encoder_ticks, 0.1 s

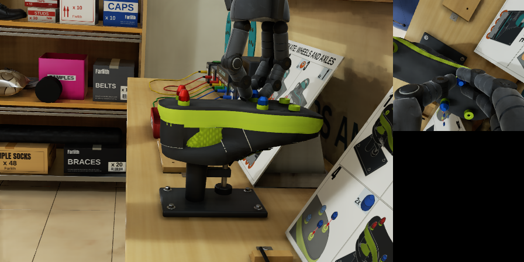R joints 148 23 -124 101 -74 49 132, 693 -111 209, 0 0 -100, 89 46 0, 2, tips 0 -14 177, 15 5 175, -15 15 179. Torso joints 324. Base. Camera 473 -968 359, 14 96 -26, 99 -13 7
3727,2309,636,3200,1204,2607,3546,2,0,-14,177,15,5,175,-15,15,179,324,0,0,2048

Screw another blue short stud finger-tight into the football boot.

3727,2307,633,3198,1205,2610,3520,0,0,-8,174,15,9,176,-15,6,176,324,0,0,2048
